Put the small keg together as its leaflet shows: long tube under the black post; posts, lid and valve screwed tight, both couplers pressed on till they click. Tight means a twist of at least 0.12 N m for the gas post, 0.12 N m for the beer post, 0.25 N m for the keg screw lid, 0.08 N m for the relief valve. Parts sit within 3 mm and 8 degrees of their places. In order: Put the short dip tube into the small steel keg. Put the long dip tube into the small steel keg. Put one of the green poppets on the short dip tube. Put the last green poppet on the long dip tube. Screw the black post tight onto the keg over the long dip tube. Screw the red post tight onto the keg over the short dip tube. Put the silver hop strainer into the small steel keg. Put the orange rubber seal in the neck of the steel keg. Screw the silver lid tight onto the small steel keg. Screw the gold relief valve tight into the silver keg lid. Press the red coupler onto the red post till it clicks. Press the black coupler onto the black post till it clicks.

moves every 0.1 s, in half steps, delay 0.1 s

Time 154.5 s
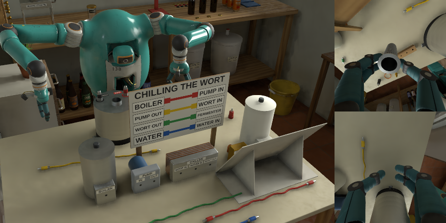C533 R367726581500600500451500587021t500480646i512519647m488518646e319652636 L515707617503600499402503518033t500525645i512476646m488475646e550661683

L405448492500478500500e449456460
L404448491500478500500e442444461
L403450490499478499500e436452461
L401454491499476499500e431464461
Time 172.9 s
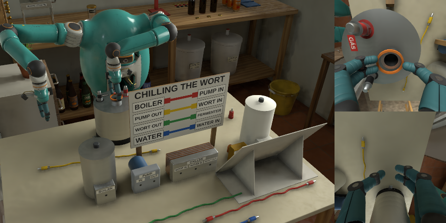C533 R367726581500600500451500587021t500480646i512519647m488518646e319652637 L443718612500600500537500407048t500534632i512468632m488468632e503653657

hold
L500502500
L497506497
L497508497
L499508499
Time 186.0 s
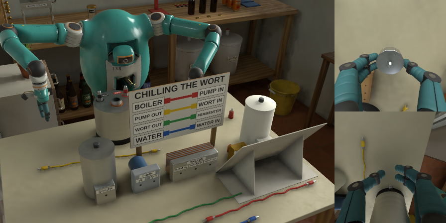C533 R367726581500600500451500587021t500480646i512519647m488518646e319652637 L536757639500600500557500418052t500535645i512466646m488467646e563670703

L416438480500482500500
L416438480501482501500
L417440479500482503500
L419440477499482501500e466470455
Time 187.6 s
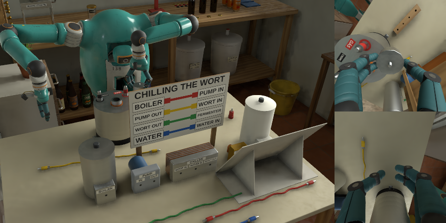C533 R367726581500600500451500587021t500480646i512519647m488518646e319652636 L468705619499600498592500460051t500535645i512466646m488467646e526646667

L403512473499482501500
L409528478499482501500
L437542485499486501500
L466544490499492501500
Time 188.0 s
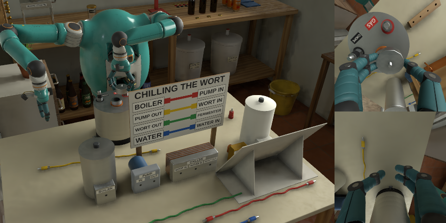C533 R367726581500600500451500587021t500480646i512519647m488518646e319652636 L448706613499600498596500473051t500535645i512466646m488467646e508647659

L489532494
L497514497500498500500
hold
hold
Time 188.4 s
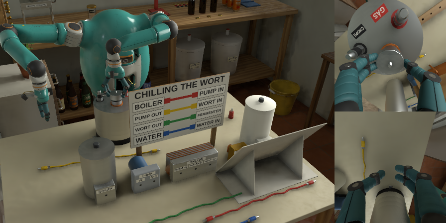C533 R367726581500600500451500587021t500480646i512519647m488518646e319652637 L443713611499600498597500477051t500535645i512466646m488467646e503650657

hold
L500502500
L501506499
L500508497
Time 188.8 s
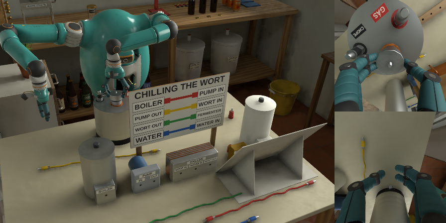C533 R367726581500600500451500587021t500480646i512519647m488518646e319652637 L443714611499600498597500477051t500535645i512466646m488467646e503650657

L500506497
L500504500
L501506501
L501506501
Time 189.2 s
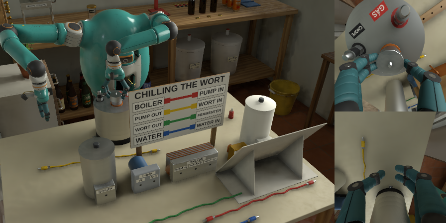C533 R367726581500600500451500587021t500480646i512519647m488518646e319652637 L443715611499600498597500477051t500535645i512466646m488467646e503651657

L500504503
L499504501
L500508500
L500508500
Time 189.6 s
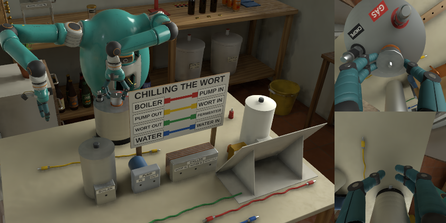C533 R367726581500600500451500587021t500480646i512519647m488518646e319652637 L443716611499600498597500477051t500535645i512466646m488467646e503652657

L500504500
L500502500
L499504499
hold
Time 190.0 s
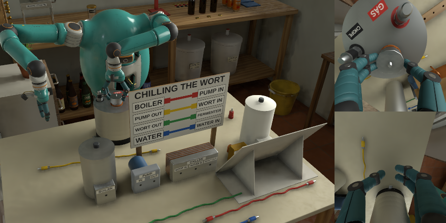C533 R367726581500600500451500587021t500480646i512519647m488518646e319652637 L443717611499600498597500477051t500535645i512466646m488467646e503653657

hold
L500502500500512500500t500485497i500512498m500511499
L500502500500528500500t500484497
L500502500500558500500i500513498m500511498
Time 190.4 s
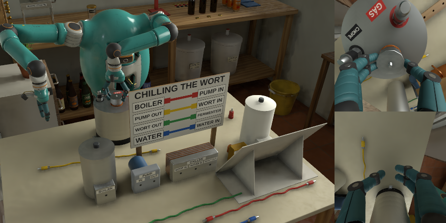C533 R367726581500600500451500587021t500480646i512519647m488518646e319652637 L443718611499600498596501471051t500535645i512467646m488467646e503653657

L500502500500588500500t500484496
L499502501499602499500
L499502501499604499500
L500502500500604500500
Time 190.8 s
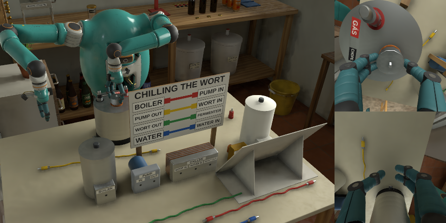C533 R367726581500600500451500587021t500480646i512519647m488518646e319652636 L443718611498600499560500420051t500535645i512467646m488467646e504655657

L500502500500604500500
L500502500499604501500
L500502500500604500500
L500502500500604500500
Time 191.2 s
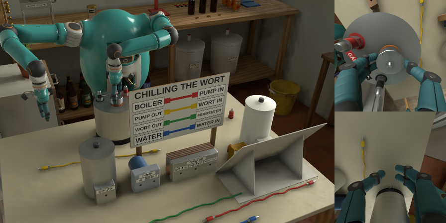C533 R367726581500600500451500587021t500480646i512519647m488518646e319652637 L443718611497600501487501401051t500535645i512467646m488467646e504658656

L500502500499604501500
L500502500499604501500
L500502500497604500500
L500502500499604501500
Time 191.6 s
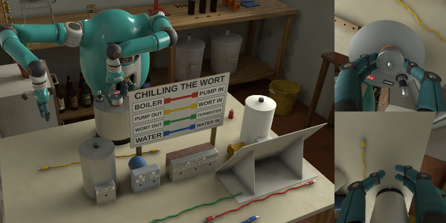C533 R367726581500600500451500587021t500480646i512519647m488518646e319652637 L443718612499600503422501437051t500535645i512466646m488467646e503659656

L500502500500604500500
L500500500500604500500
L500500500499604501500
L500500500499604501500
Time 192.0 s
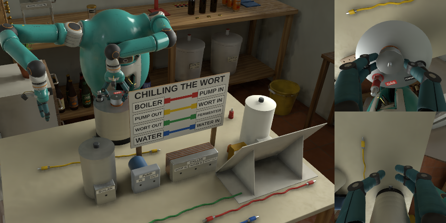C533 R367726581500600500451500587021t500480646i512519647m488518646e319652637 L443718612501600503400501509051t500535645i512466646m488467646e502660656

L501502499500604500500
L501500499501604501500
L501500499501604501500
L500500500500604500500
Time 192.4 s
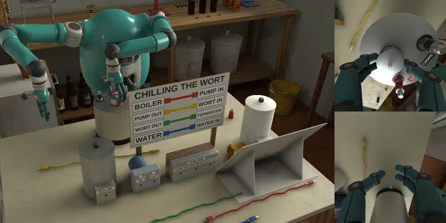C533 R367726582500600500451500587021t500480646i512519647m488518646e319652637 L443718612502600501435500576051t500535645i512466646m488467646e502661655

L500500500500604500500
L501500499501604501500
L501500499501604501500
L501500499500604500500
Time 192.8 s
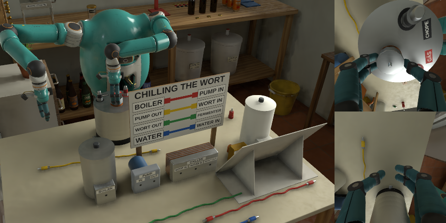C533 R367726581500600500451500587021t500480646i512519647m488518646e319652637 L443718611502600499506501600051t500535645i512466646m488467646e503662656

L501502499501596499500
L501502499501560499500
L501500499501522499500
hold
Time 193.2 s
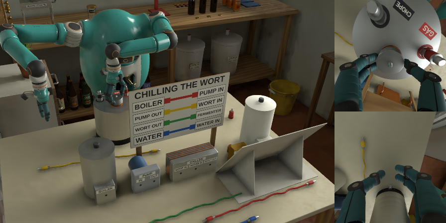C533 R367726581500600500451500587021t500480646i512519647m488518646e319652637 L443719611502600498558500582051t500535645i512466646m488467646e503662656

hold
L500500500500502500500t500488498i500510499m500509499
Lt500496500i500503500m500503500
L499502499501502501500t500501500i500499500m500499500
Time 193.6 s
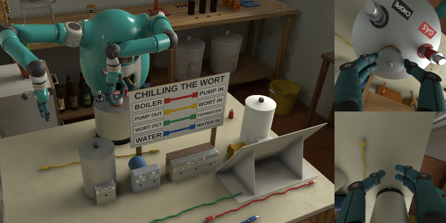C533 R367726581500600500451500587021t500480646i512519647m488518646e319652637 L443719611502600498559501581051t500535645i512466646m488467646e503662656

L496502498506496503500t500502500i500498500m500498500
L499502499504458502500t500503500i500497500m500496500
L499500499501418501500t500503500i500495500m500495500
L500498500500398500500t500504500m500495500
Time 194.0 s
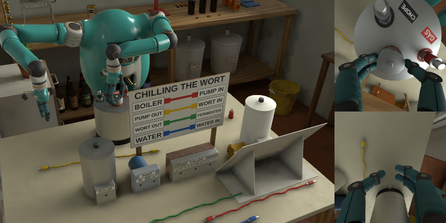C533 R367726581500600500451500587021t500480646i512519647m488518646e319652636 L443719611500600500541500591057t500539646i512464647m488464646e503663656

L500500500500394500500
L500500500500394500500t500501500
L501500501500394500500
L501500501500394500500
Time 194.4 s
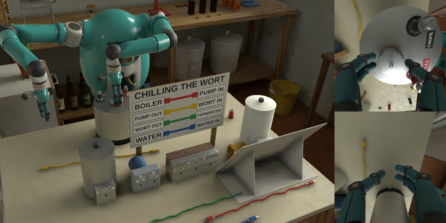C533 R367726581500600500451500587021t500480646i512519647m488518646e319652637 L443719611500600500465500594064t500542646i512461647m488461646e503662656

L500500500500394500500
L500498500500396500500
L500500500500394500500
L500500503499394499500
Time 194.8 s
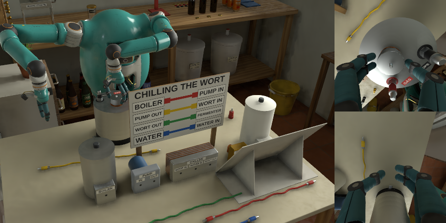C533 R367726581500600500451500587021t500480646i512519647m488518646e319652637 L443719611500600500409500542064t500542645i512461647m488461646e503661656

L500500503499394499500
L501500501500394500500
L500500500500394500500
L500500500500394500500
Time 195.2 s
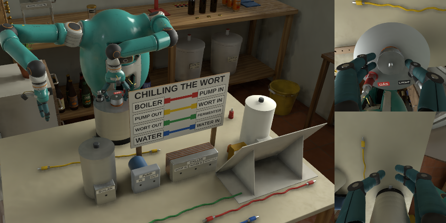C533 R367726581500600500451500587021t500480646i512519647m488518646e319652637 L444719611500600500406500466064t500542645i512461647m488461646e504660656

L500500500500394500500
L500500500500394500500
L499500499500394500500
L497500500500394500500
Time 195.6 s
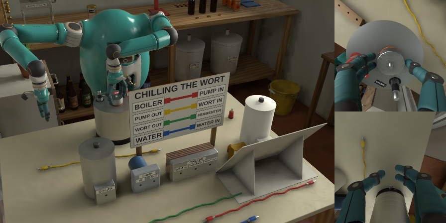C533 R367726581500600500451500587021t500480646i512519647m488518646e319652637 L444719611500600500458500409064t500542645i512461647m488461646e503658656

L499500501500394500500
L499500501500394500500
L499500501500394500500
L499500501500394500500
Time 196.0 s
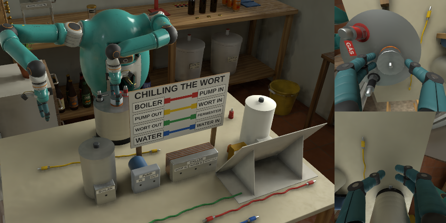C533 R367726581500600500451500587021t500480646i512519647m488518646e319652637 L443719612500600500535500406064t500542645i512461647m488461646e503656656

L500500500500394500500
L499500499500394500500
L499500499500394500500t500496500i500504500m500504500
L500500500500394500500t500489500i500510500m500510500
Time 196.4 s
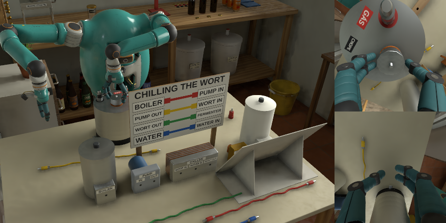C533 R367726581500600500451500587021t500480646i512519647m488518646e319652637 L443719612500600500591500458064t500541645i512461647m488461646e502654656

L501500499500402500500t500496500i500503500m500503500
L500500500500440500500t500491498i500506499m500506499
Lt500487497i500508498m500508498
Lt500486497i500510498m500510498
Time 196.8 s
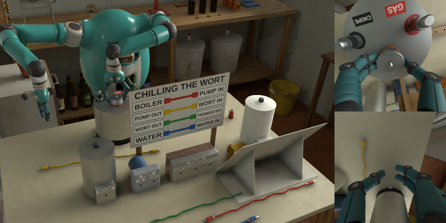C533 R367726581500600500451500587021t500480646i512519647m488518646e319652637 L443719611500600500599500513053t500536645i512466646m488466646e502652657

L499498499500510500500t500484497i500512498m500512498
L500498500500546500500i500512498
L499498501500584500500
L499498501500602500500
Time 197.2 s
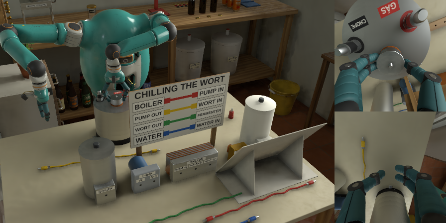C533 R367726581500600500451500587021t500480646i512519647m488518646e319652637 L443719611500600500600500490051t500535645i512467646m488467646e502652657

L499498501500606500500
L499498501500606500500
L499498501500606500500
L500500500500606500500
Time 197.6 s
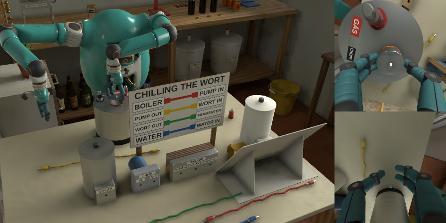C533 R367726581500600500451500587021t500480646i512519647m488518646e319652637 L443719611500600500564500423051t500536645i512467646m488467646e503655656

L501500501500606500500
L501500501500604500500
L501500501500606500500
L501498501500606500500
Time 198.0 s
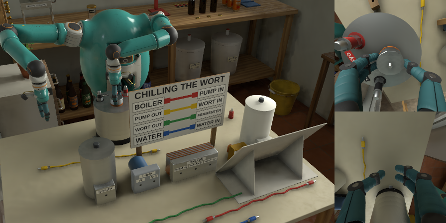C533 R367726581500600500451500587021t500480646i512519647m488518646e319652637 L443719611500600500492500400051t500535645i512467646m488467646e503657656

L501500501500606500500
L501500501500606500500
L503498500500606500500
L503498500500606500500
